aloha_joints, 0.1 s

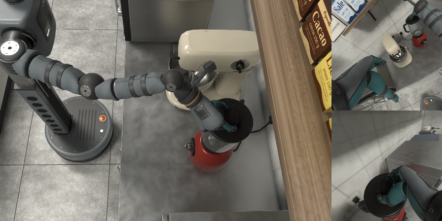R joints 89 27 -37 34 18 -63 84, 723 -390 379, 69 19 -70, 29 -96 4, 33, tips 20 14 124, 16 79 125, 6 45 62, -10 43 56, -22 42 51. L joints 147 10 -80 86 -71 104 -100, 323 -41 518, 0 0 -100, -100 0 0, 96, tips 15 12 123, 21 -106 124, 4 -106 125, -13 -107 122, -28 -104 102. Torso joints 855. Camera 483 -720 1181, 6 40 -91, 100 -2 5
[2.563, 0.183, -1.396, 1.504, -1.240, 1.819, -1.748, 1.00, 0.015, 0.012, 0.123, 0.021, -0.106, 0.124, 0.004, -0.106, 0.125, -0.013, -0.107, 0.122, -0.028, -0.104, 0.102, 1.552, 0.466, -0.643, 0.595, 0.309, -1.093, 1.471, 0.34, 0.020, 0.014, 0.124, 0.016, 0.079, 0.125, 0.006, 0.045, 0.062, -0.010, 0.043, 0.056, -0.022, 0.042, 0.051, 0.855]

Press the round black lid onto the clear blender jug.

[2.565, 0.185, -1.395, 1.509, -1.238, 1.820, -1.745, 1.00, 0.015, 0.012, 0.123, 0.021, -0.106, 0.124, 0.004, -0.106, 0.125, -0.013, -0.107, 0.122, -0.028, -0.104, 0.102, 1.562, 0.462, -0.643, 0.589, 0.309, -1.097, 1.466, 0.48, 0.017, 0.003, 0.124, 0.015, 0.090, 0.125, 0.006, 0.044, 0.068, -0.010, 0.042, 0.058, -0.022, 0.041, 0.055, 0.855]
